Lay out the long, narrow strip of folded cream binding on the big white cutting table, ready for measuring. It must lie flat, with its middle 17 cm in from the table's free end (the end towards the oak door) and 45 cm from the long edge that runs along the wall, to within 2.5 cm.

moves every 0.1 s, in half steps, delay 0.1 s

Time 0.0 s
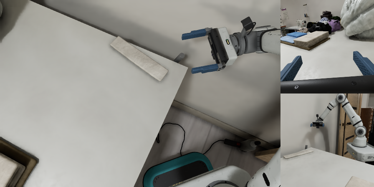C569 R537640335402508484484501599110e581569280

hold
R493504505500504497500
R484510513500510494500
R472522521501516490500
R464532530502522488500
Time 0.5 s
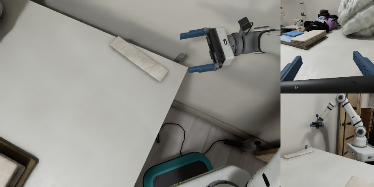C569 R535641336401510488488502599110e580568279

R456544536500528484500
R452554541500530482500
R450560541498532480500
R451566543497532479487
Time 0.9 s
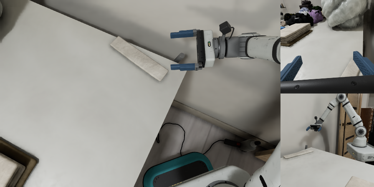C569 R525651344403522507508501600110e576567279

R451570543497532479500
R452572541495532481500
R452574541494532479500
R454578539494532479500
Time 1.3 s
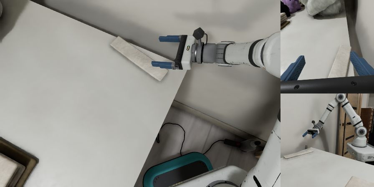C569 R515666353411536528530502595097e569569281

R454578539493532481500
R455580541491532482500
R457574539491530482500
R462566533492528485500
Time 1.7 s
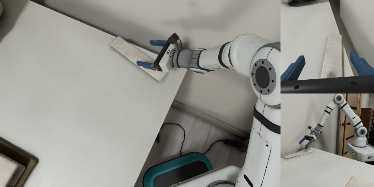C569 R505683361425549544551501586097e559573286

R470550527492522488500
R478534520495516490500
R485520511497510495500
hold
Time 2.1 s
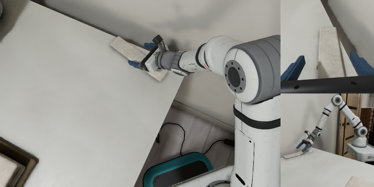C569 R499692366435557551562500579097e550578290

hold
hold
R500502500
R500506503
R499510504
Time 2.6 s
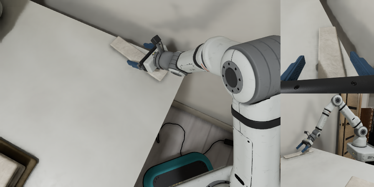C569 R499693367437558551563500577097e549579290

R499512504
R500512503
R502510504
R502510504
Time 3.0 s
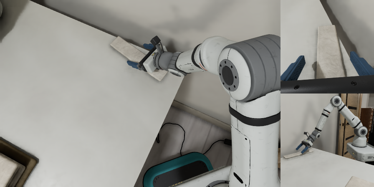C569 R499695368437558551563500577097e549581292

R500510503
R500512503
R499510502
R500510500
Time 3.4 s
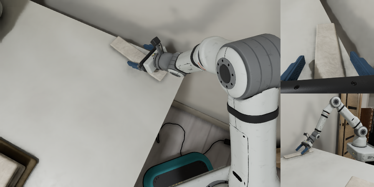C569 R499697368437558551563500577097e549582294

R500510500
R500512500
R500512500
R500510500
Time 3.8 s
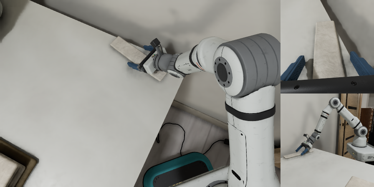C569 R499700368437558551563500577097e548584295

R500510500
R500500500
hold
hold
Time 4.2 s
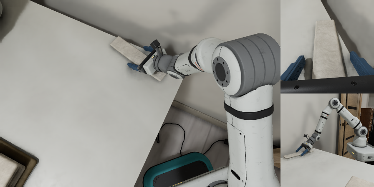C569 R499701368437557552563500577097e548585296

hold
hold
hold
R500498500500500500484
R500498500500500500460
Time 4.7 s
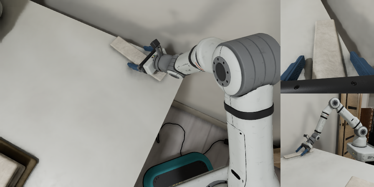C569 R499701368437558552563500577097e548585296

R500498500500500500460
R500498500500500500460
R500498500500500500467
hold
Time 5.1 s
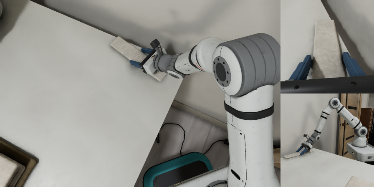C569 R499701368437558552563500577068e548584296

hold
hold
R500492500
R500482497
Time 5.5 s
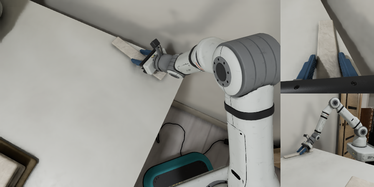C569 R499701368437558552563500577048e548584295

R498466493
R494456485
R492458478
R492468475
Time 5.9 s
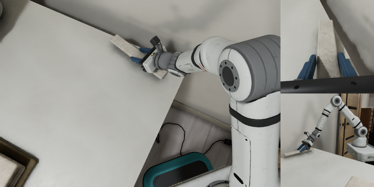C569 R498693366437558552563500577047e549580291

R494482485
hold
R498500499
hold
R498498496
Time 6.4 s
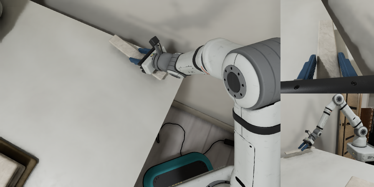C569 R497690364437558552563500577047e549576287

R492494478500496500500
R482490456500490500500
R473486430500484500500
R467486412500480500500
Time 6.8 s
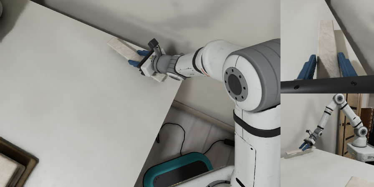C569 R495689359435558550561500579047e548574285

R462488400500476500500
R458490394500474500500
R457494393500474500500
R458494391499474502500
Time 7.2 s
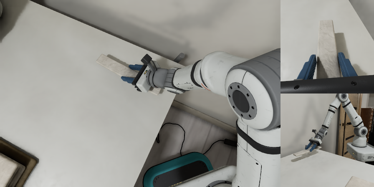C569 R489687342429558540549500587047e546569277

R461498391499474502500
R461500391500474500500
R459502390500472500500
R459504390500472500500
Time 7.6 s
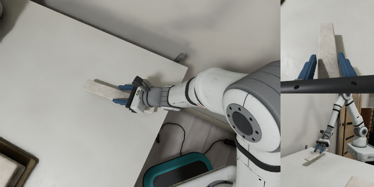C569 R479686316422558525531500595044e543566270

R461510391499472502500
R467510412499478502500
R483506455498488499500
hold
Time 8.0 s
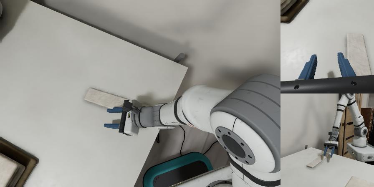C569 R471687295419557510513500599044e537565265

hold
R507502516500504500540
R514506536500510500540
R525512557500516500540
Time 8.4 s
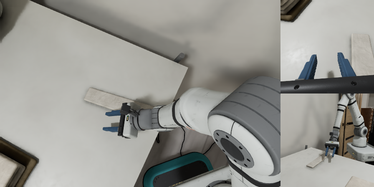C569 R471688294419558510512500599044e537565265

R530516570500518500540
R530520573500520500537
R526524566500518500500
R516526550500512500500
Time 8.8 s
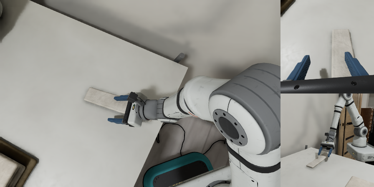C569 R477691308421558519524500597078e539568271

R509522533500508500500
R503514515
hold
hold
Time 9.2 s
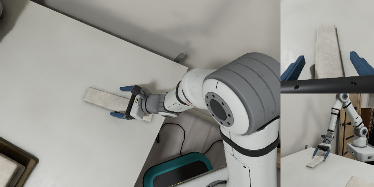C569 R479695315422558524530501595097e538572277

hold
R500502500
R500506500
R500510500
R500512500
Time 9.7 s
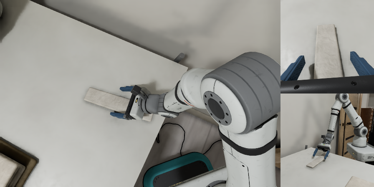C569 R479697315422558525530500595097e538573278

R501512498
R501510498
R500510500
R500512500
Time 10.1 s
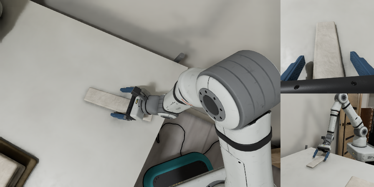C569 R479699315422558525530500595097e537574280

R500512500
R502510501
R502510501
R500500500
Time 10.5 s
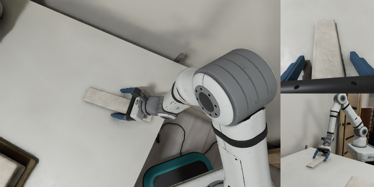C569 R479701315422558525530500595097e536576281

hold
hold
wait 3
R500500500500500500484
R500498500
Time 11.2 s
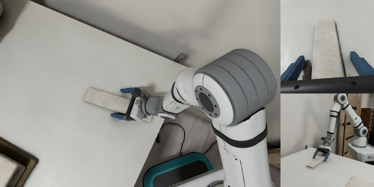C569 R479701315422558525530500595097e536576281

hold
hold
hold
hold
R500498500500502500462
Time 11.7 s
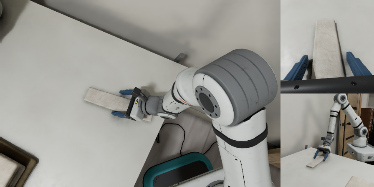C569 R479701315422558525530500595081e536576281

hold
R501500498500500500500
hold
hold
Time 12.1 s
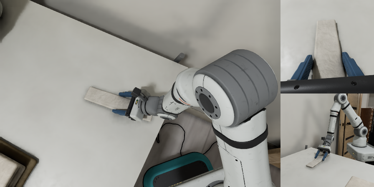C569 R479700315422558525531500595063e536576281

R500500500
R500498500
R500492500
R500480497
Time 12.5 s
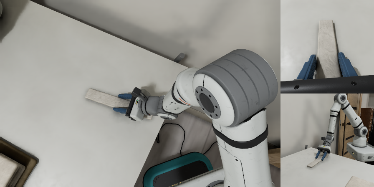C569 R479701315422558525531500595047e536576281

R498464493
R494456485
R492458478
R491468477
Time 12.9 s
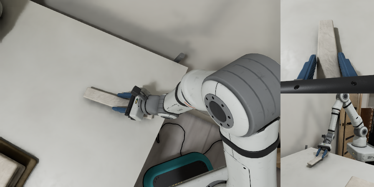C569 R479694314422558525531500595047e538571275

R494484485
hold
hold
R500498500
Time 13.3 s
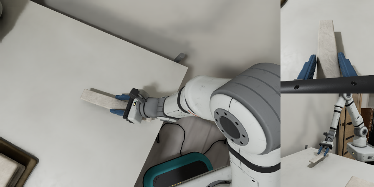C569 R478690311422558525531500595047e539568270

R498498493500498500500
R488496471500492500500
R478494445500484500500
R467494415500476500500
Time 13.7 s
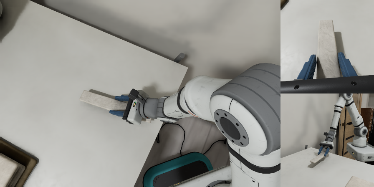C569 R476690308422558523528500596047e539567270

R461500394500468500500
R458508386500466500500
R459518390499466502500
R468532410499472502500
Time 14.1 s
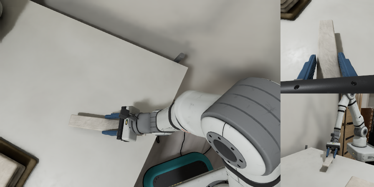C569 R469690288419558507509500600047e534566264

R478542437500480500500
R489538467500490500500
R496528486
R501514496
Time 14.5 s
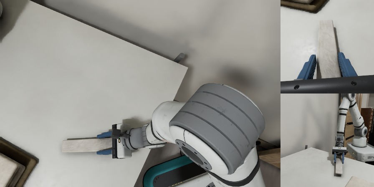C569 R464697274419558495494500600047e524571265

hold
hold
hold
R500502500
R500504500
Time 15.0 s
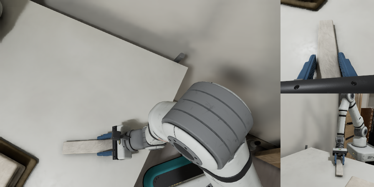C569 R464699273419558495494500600047e523573266

R500508500
R500508500
R500508500
R500500500
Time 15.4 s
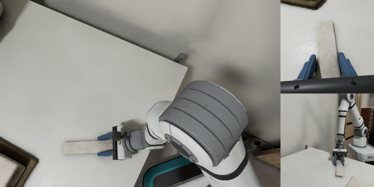C569 R464700273419558495494500600047e522574267

hold
hold
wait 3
R500500500500500500540
hold
